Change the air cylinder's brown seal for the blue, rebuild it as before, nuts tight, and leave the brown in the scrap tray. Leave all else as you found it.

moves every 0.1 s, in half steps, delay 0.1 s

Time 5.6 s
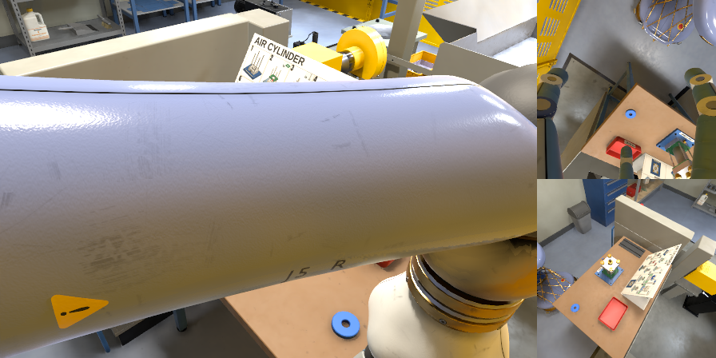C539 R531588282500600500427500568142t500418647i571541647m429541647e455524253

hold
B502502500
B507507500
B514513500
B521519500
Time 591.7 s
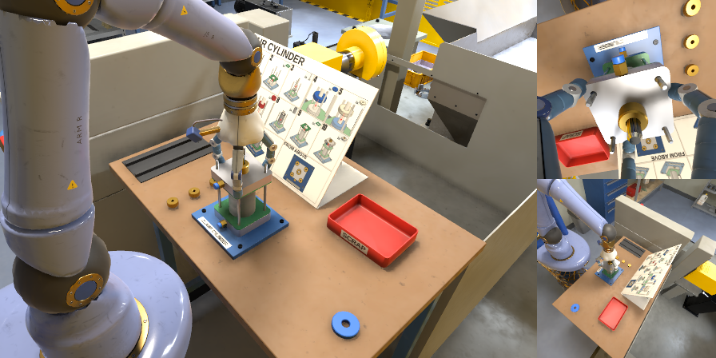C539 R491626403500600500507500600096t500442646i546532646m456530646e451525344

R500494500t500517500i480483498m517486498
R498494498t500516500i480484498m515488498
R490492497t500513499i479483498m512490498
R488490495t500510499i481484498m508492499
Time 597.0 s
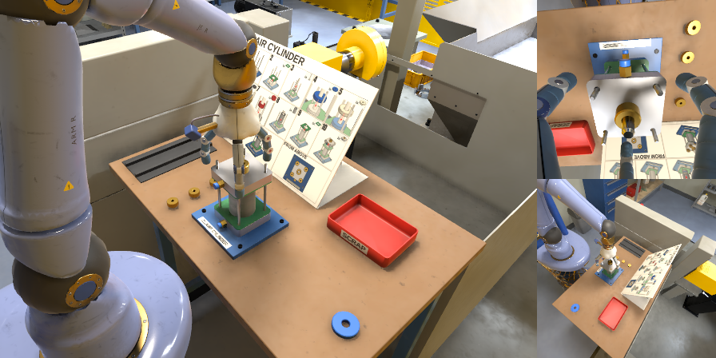C539 R488624403500600500484500599128t500428647i562536647m438536647e449524342

R500516500
R500512500
R500510500
R502510500
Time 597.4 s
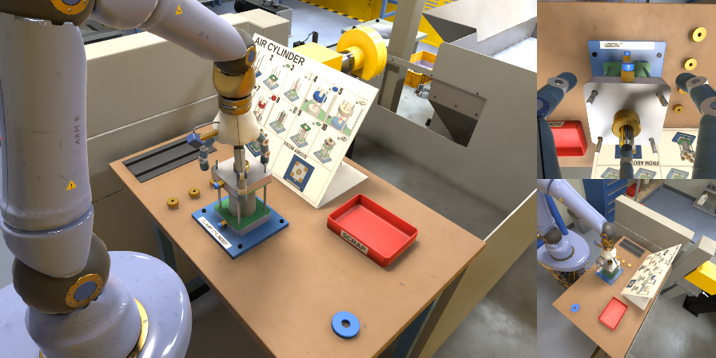C539 R488627403500600500480500598128t500428647i562536647m438536647e450525343

R502508500
hold
hold
hold
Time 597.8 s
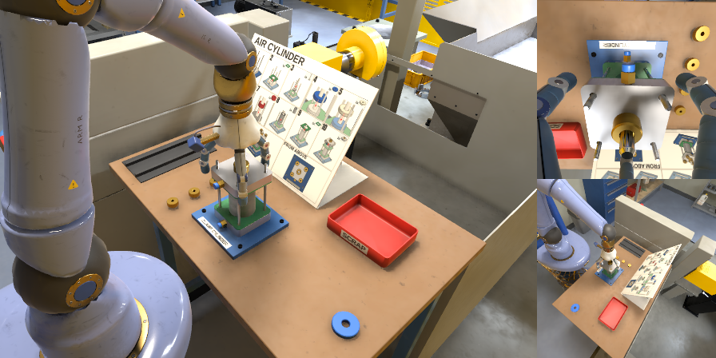C539 R488628403500600500480500598128t500428647i562536647m438536647e451525344

Rt500514500i489493500m512493500
hold
Rt500513500i489493500m512493500
Rm510494499
Rt500504500i496497500m506496500
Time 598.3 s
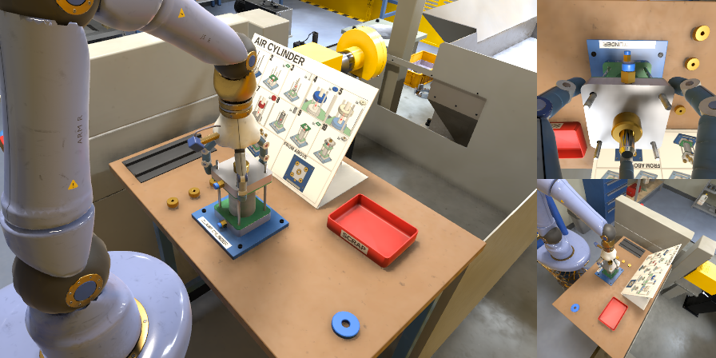C539 R488628403500600500480500598103t500441647i552530647m448530647e451525344

Rt500509497i494496499m510494499
Rt500513496i491494498m514492499
Rt500516496i489492499m518489499
Rt500518497i487490499m521487498
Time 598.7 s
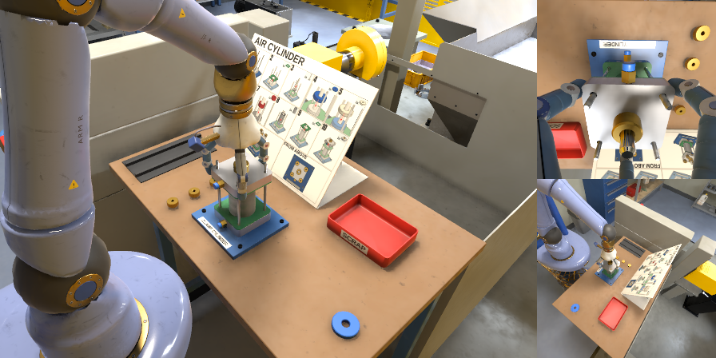C539 R489628403500600500480500598101t500444644i551530646m449530646e451525344

Rt500519499i484488500m523485498
Rt500520502i482486500m523484498
hold
hold
hold
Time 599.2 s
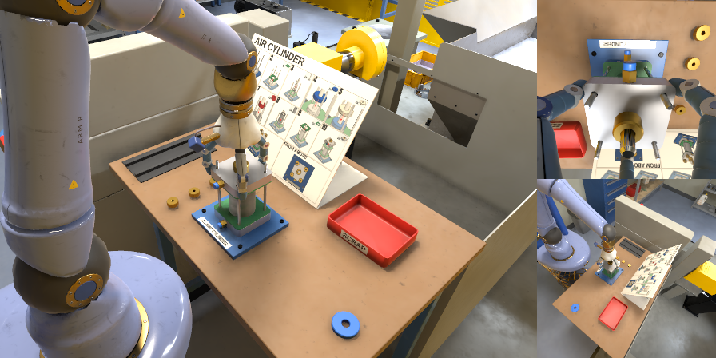C539 R489628403500600500480500598100t500444647i552530646m450530646e451525344

hold
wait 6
R500498500
R500496500
R498494500
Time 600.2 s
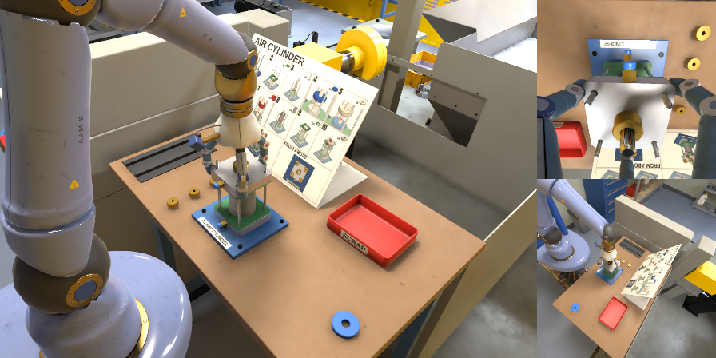C539 R489628403500600499480501598099t500445648i552530646m451529646e451525344

R498490500
R498488498
hold
hold
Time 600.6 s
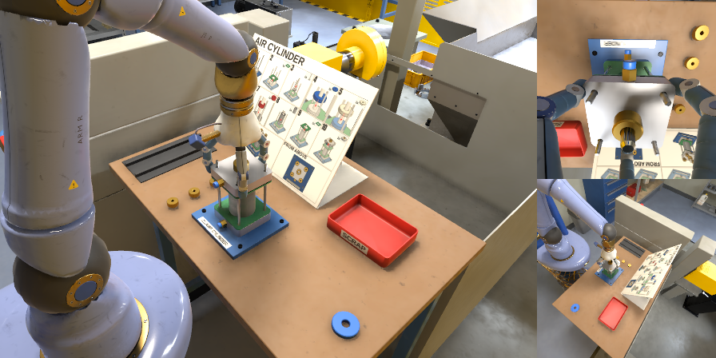C539 R489627403500600500480500598099t500445648i552530646m451529646e451525344

R498494500
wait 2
R496492498
R496488498
R498488500
R498488500
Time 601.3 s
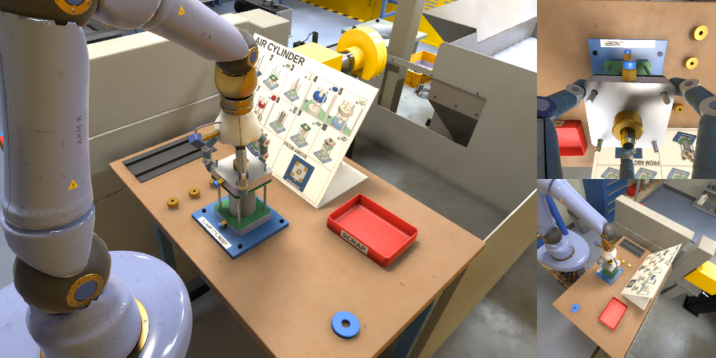C539 R489626403500600500480500598099t500445648i552530646m451529646e450525343

R498488500
R498486498
R498486498
R498488498
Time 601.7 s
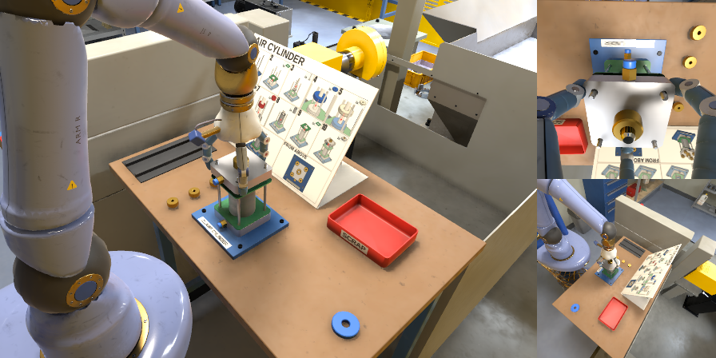C539 R489625403500600500480500598099t500445648i552530646m451529646e450524343

R498490500
hold
hold
R498494498
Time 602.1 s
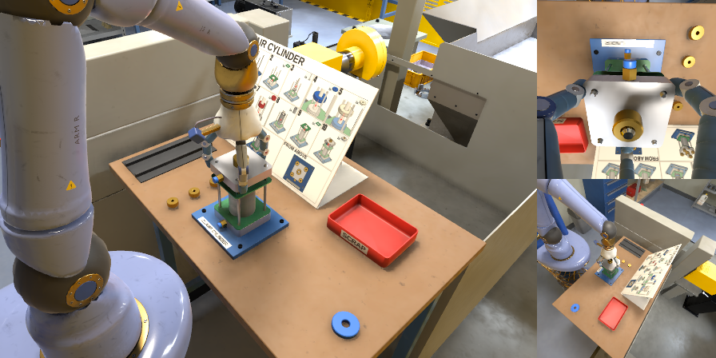C539 R489624403500600500480500598099t500445648i552530646m451529647e450524343

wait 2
R498492500
R500490500
R500488500
R500488500
hold
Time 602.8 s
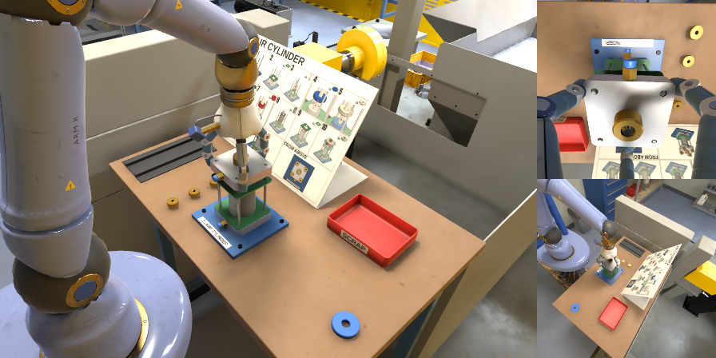C539 R489623404500600500480500598098t500445648i552530646m452529647e449524342

hold
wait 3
R500492500500498500500
R500490500
R500490500
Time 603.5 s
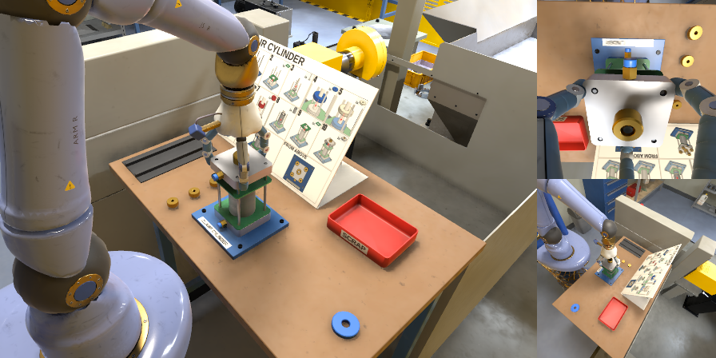C539 R489622404500600499479500598098t500445648i552530646m452528647e449524342

R498492498
hold
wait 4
R500492500
R500490500
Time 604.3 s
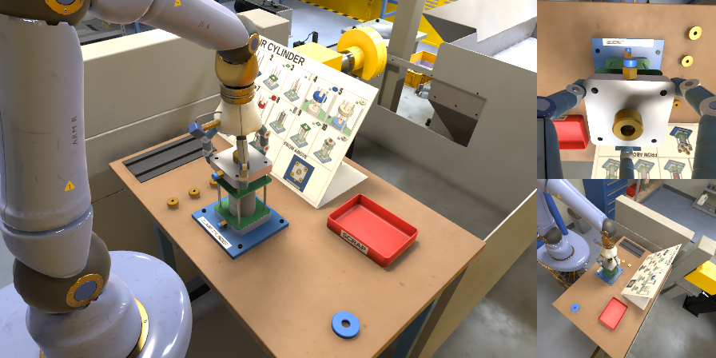C539 R489621404500600500479500598098t500445648i552530646m452528647e449524342

R500490500
R502492500
hold
R500496500
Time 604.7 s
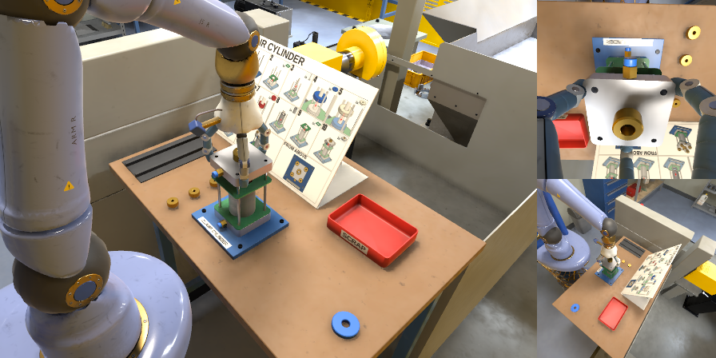C539 R490620404500600500479500598098t500445648i552530646m453527647e449524342

hold
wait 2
R498492500
R498490500
R498490500
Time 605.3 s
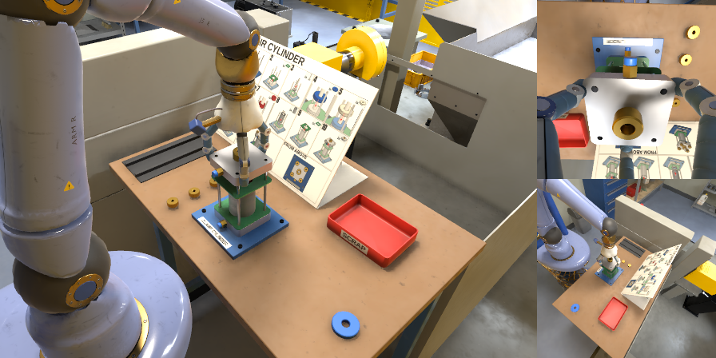C539 R489620404500600500479500598097t500445648i552530646m453527647e449524342

R498488500
R498488500
R498488500
R498486500
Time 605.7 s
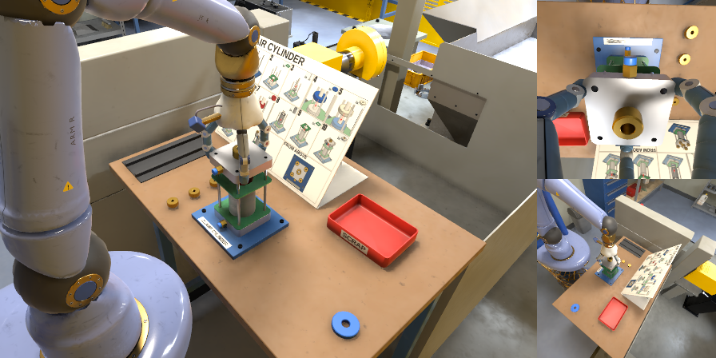C539 R489618404500600500479500598097t500445648i552530646m453527647e449524341

hold
hold
hold
hold
R502492498
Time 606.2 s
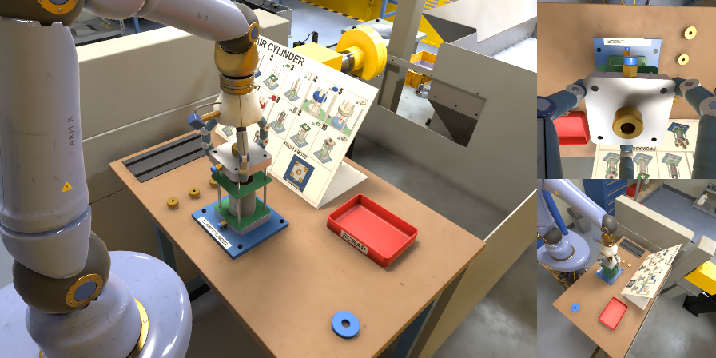C539 R489617404500600500479500598097t500445648i552531646m454527647e448524341

R502490498
R502488498
R500488500
R500488500
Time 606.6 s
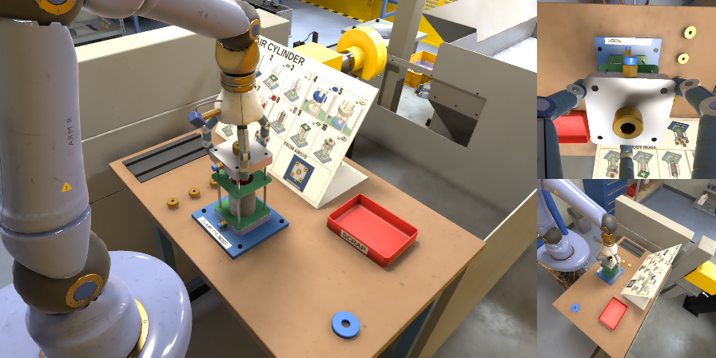C539 R490616404500600500479500598097t500445648i552531646m454527647e448524341

R500490500
R500492498
hold
hold
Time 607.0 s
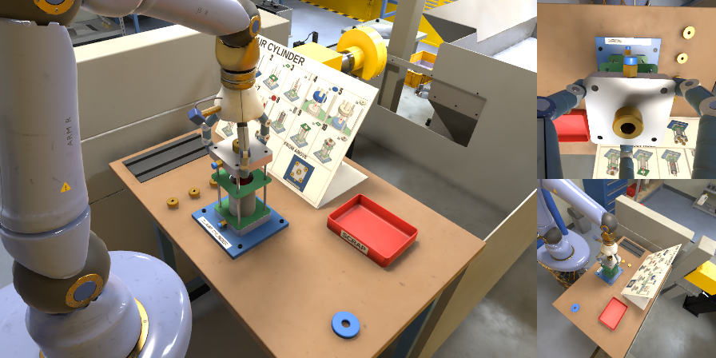C539 R490615404500600500479500598097t500445648i552531646m454527647e448524340

R500496500
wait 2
R500490500
R498484498
R500478498
R500476500
R500476500
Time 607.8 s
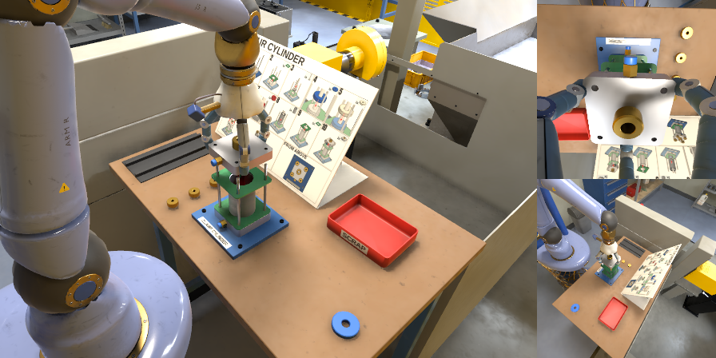C539 R490612404500600500479500598097t500445648i552531646m454527647e447523339

R500474500
R504472498
R509476495
R515484488
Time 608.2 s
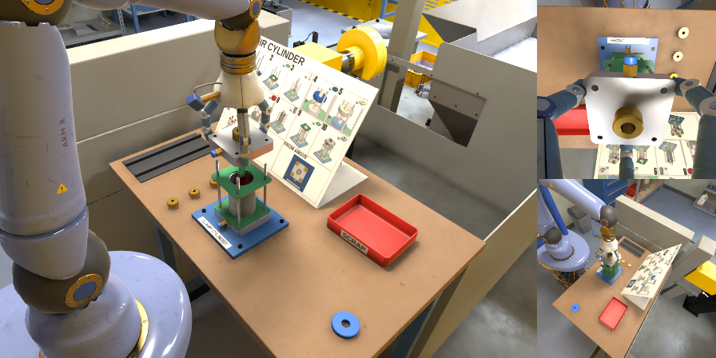C539 R490607404500600500479500598097t500445648i552531646m454527647e446523339

R522490482
R524494478
R524496478
R527498477
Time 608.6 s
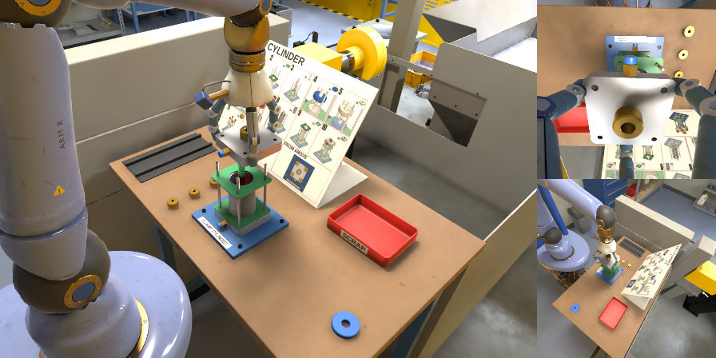C539 R495606400500600500479500598097t500445648i552531646m454527647e447523338

R529500477
R531500475
R531498473
R531498473
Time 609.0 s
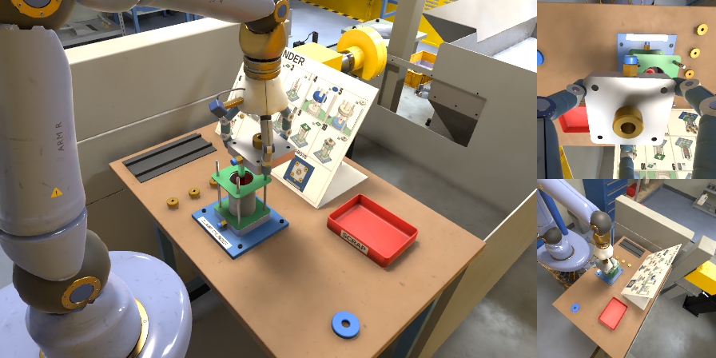C539 R502606394500600500479500598097t500445648i552531646m454527647e448523337

R533498473
R531496473
R531496473
R531500475
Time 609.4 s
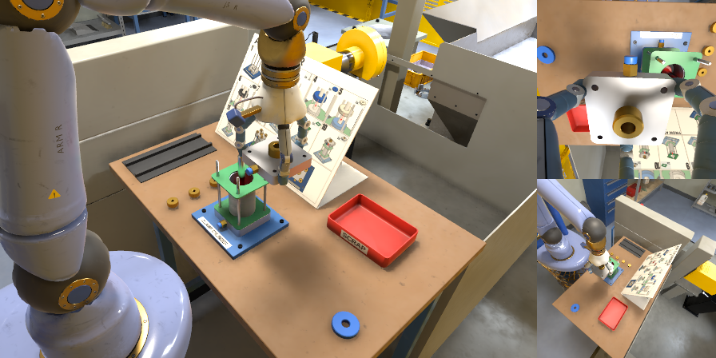C539 R509606388500600500479500598097t500445648i552531646m454527647e450523337

R533508475
R531514477
R528520481
R526526485
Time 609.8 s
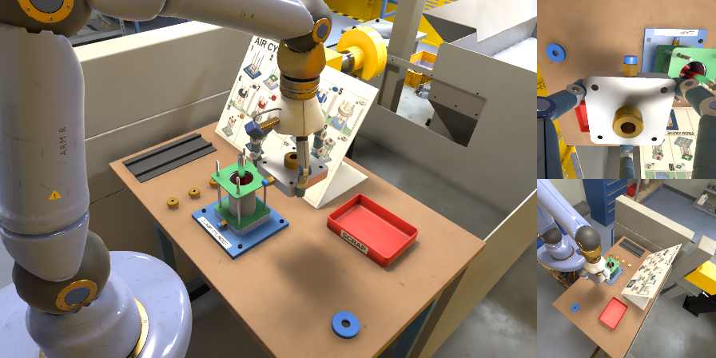C539 R516609383500600500479500598096t500445648i552531646m454526647e453524338

R523530488
R519532492
R515532492
R513534493
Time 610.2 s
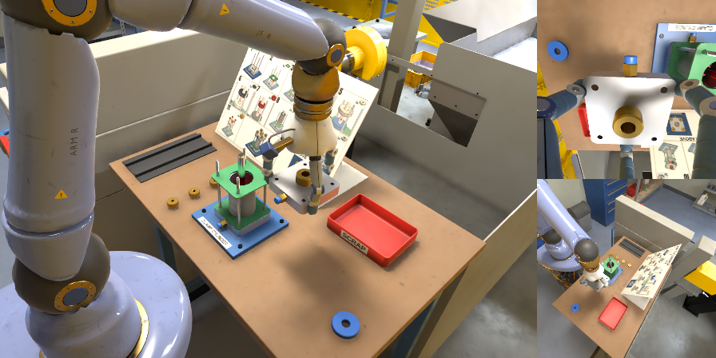C539 R520617381500600500479500598096t500445648i552531646m454526647e457525340

R511536495
R508536497
R508536497
R506536497
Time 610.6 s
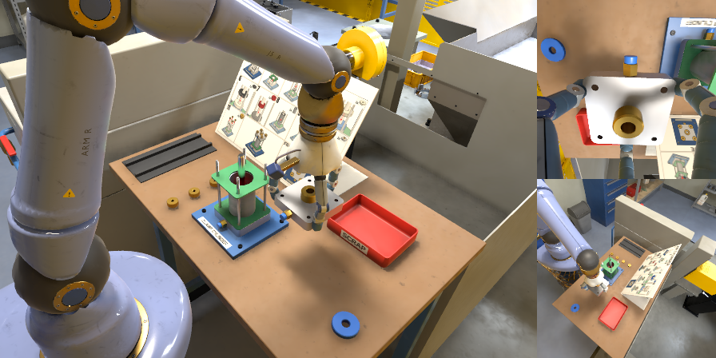C539 R523626380500600500479500598096t500445648i552531646m454526647e462527343

R502536496
R500532496
R500530498
R500530500
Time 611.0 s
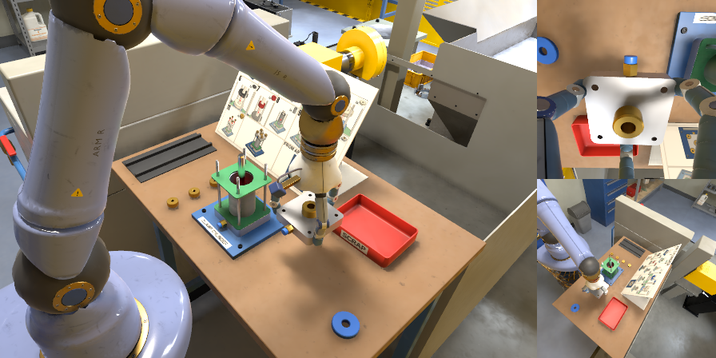C539 R524635379500600500479500598096t500445648i552531646m454526647e465529345

R498530500
R498530500
R500530500
R500526500
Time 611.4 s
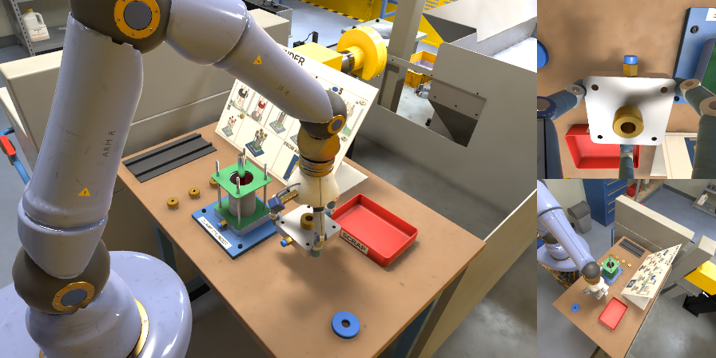C539 R524642379500600500479500598096t500445648i552531646m454526647e469531347

R500522498
R500522498
R502520500
R500516500
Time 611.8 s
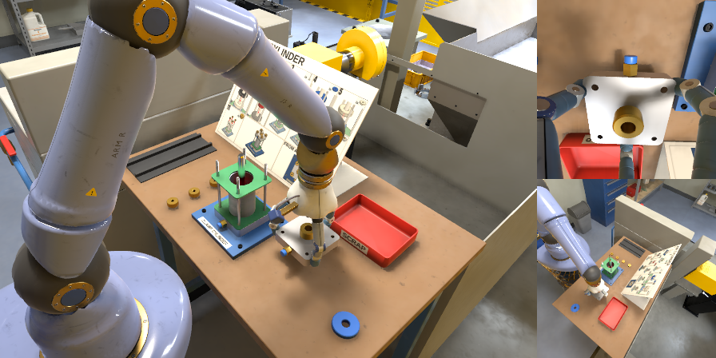C539 R524649379500600500479500598096t500445648i552531646m454526647e472532349

R498514498
R498512498
R500510500
hold
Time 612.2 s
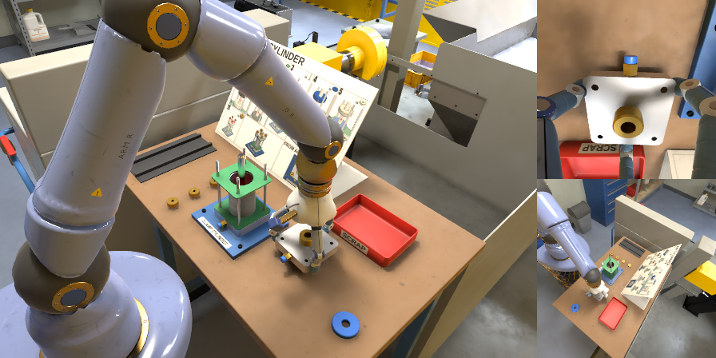C539 R524653379500600500479500598096t500445648i552531646m454526647e473534350

R500498500
hold
hold
R500498500
R500502500
